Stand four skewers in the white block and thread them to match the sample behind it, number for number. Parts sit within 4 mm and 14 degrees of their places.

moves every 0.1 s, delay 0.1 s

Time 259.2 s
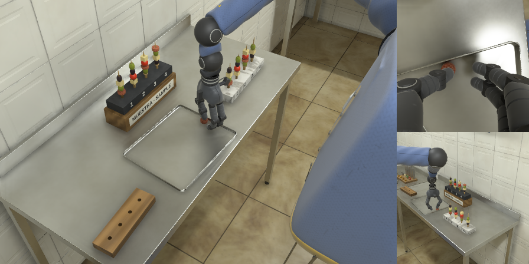C545 R513757527499600501557501418030t500473676i515525678m485525678e594622578

R498499496
R497499495
R497500495
R498499495
R498499495
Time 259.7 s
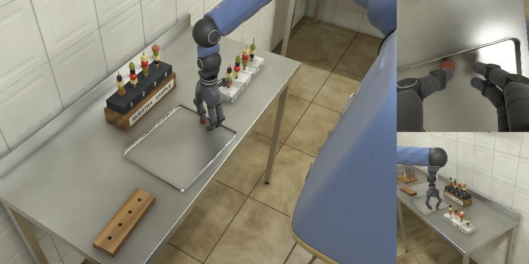C545 R512757526499600501557501418030t500473676i515525678m485525678e593622578

R498499496
hold
hold
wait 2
R500491500t500500501
R499484501
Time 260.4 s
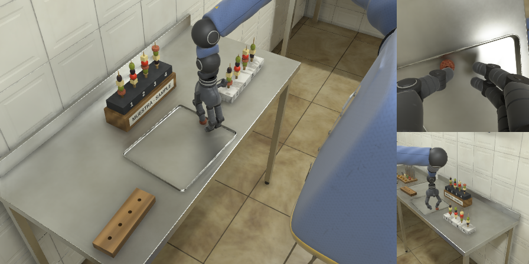C545 R511757525499600501557501418030t500473676i515525678m485525678e592622577

R496481506
R495485510t500500499
R494489513t500500499
R494493512
R496496507
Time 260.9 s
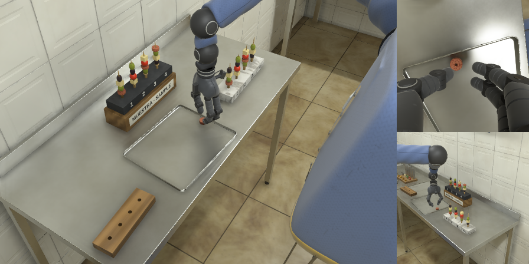C545 R509750529499600500557501418030t500473677i515525678m485525678e594618578

hold
R500499499
hold
hold
R500506500
R500513502
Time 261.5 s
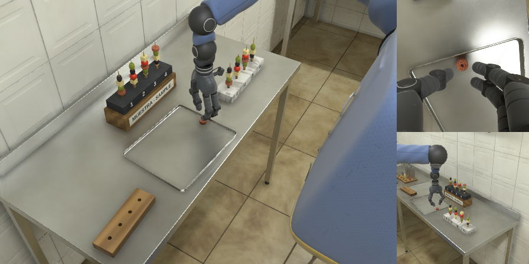C545 R508750531499600500557501418030t500473676i515525678m485525678e594618578

R500517502
R499516501500500500500e497509499
R500514499e497508499
R501509499e498506499
R501505498
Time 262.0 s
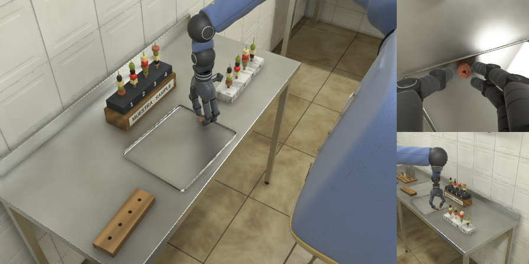C545 R508758533500600500557500418030t500473676i515525678m485525678e592622577

hold
R500500498
Rt500504500i500496500m500495499
Ri500495500m500494499
Rt500504500m500494500
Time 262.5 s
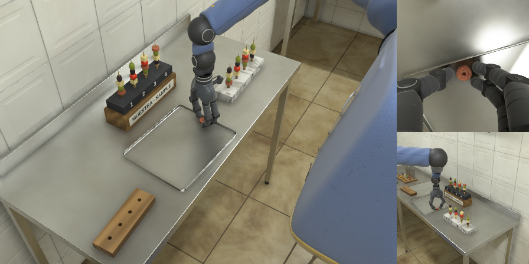C545 R508760533500600500557500418029t500473676i515525678m485525678e592623577

Rt500504500i500495500m500495500
Rt500504500i500495500m500496500
Rt500504500i500495500m500495500
Rt500499500i500499500m500495500
Rt500502499i500499499m500499499
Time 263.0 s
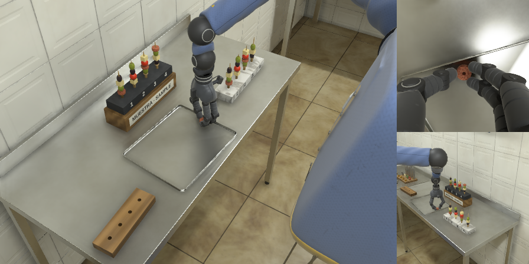C545 R508760532500600500557500418016t500479677i515518678m485517678e592623577

Rt500504499i500497499m500499499
Ri500498499m500500499
hold
R500497499t500503499m500498499
R500491499
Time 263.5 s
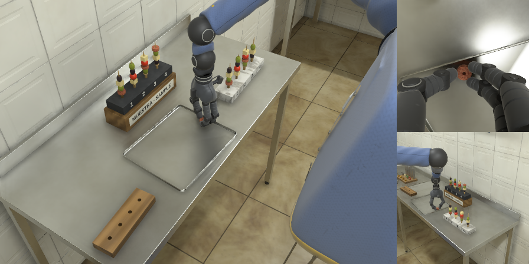C545 R508760533500600500557500418016t500479677i515519678m485518678e592623577

R501483499
R502472501
R505464506
R510458515500499499500
R515454523500497499500i500497499e530472506
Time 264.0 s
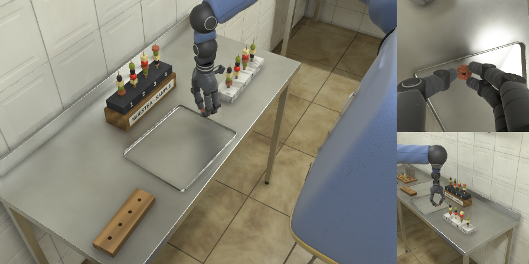C545 R509748535499600500557501418016t500479677i515518678m485517678e596618578

R519455530500495500500t500504498m500497499
R522459534500494500500
R524464538500494499500t500504499
R525467540500494499500
R525471541500493499500e540487501
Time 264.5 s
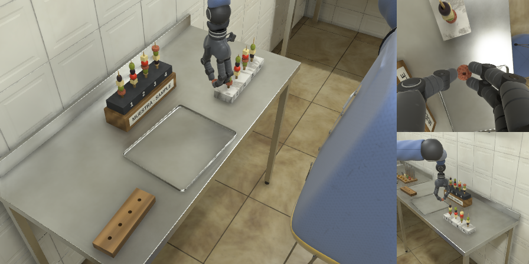C545 R520727553499600500565501424016t500480676i515518678m485517678e616606581

R527474543500493499500e537488499
R527478544500494499500
R529483545501494499500
R530488546501494500500
R530491547501494500500e530500497
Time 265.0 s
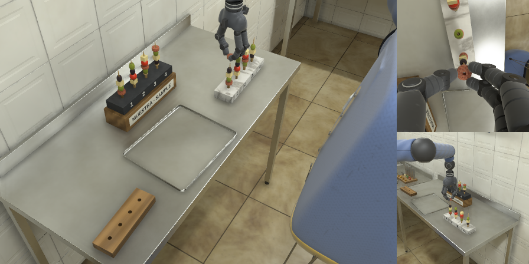C545 R534716577500600500573500432016t500480677i515518678m485517678e636601581

R530493547501493499500
R529495547501493499500
R529499547501494500500
R530501546501494500500e517505498
R527502540501494500500e513502498
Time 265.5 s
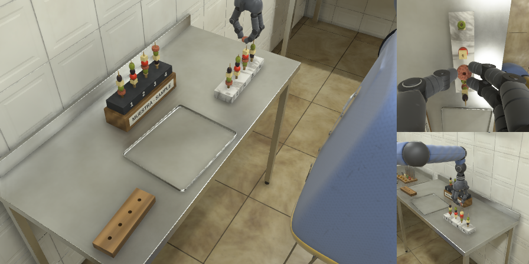C545 R549714603499600499581500441016t500480677i515518678m485517678e651603580

R521501533501494500500
R514501522501495500500
R509499514501496500500
hold
R502499501501499499500
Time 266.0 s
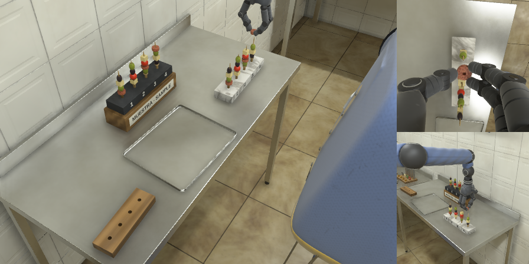C545 R558715617499600499586500449016t500480677i515518678m485517678e657603579

hold
R500498498501500500500
R500498498
hold
hold
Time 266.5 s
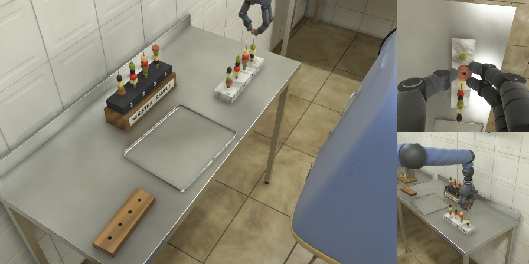C545 R558716617500600500586500449016t500480677i515518678m485517678e657603579

R501503502
R502508506
R502511505
R501510501
R501508499
R500507499
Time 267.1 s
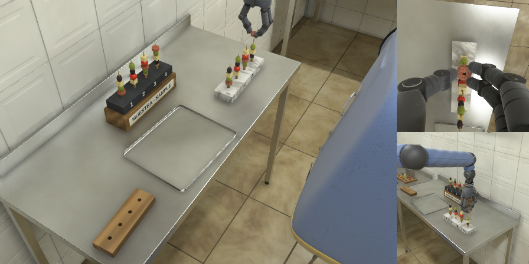C545 R559720619500600500586500449016t500480677i515518678m485517678e655605579

R500508498
R500509498
R501509498
R500509499
R500510498
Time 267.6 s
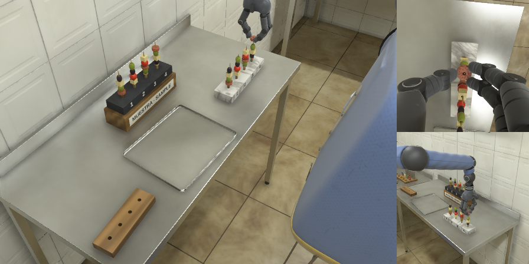C545 R559726619500600500586500449016t500480677i515518678m485517678e655607579

R500509498
R500506498
R500503498t500503499m500498500e494500501
R500501498t500501500i500499500m500499500
R500499498t500499500i500501500m500501500
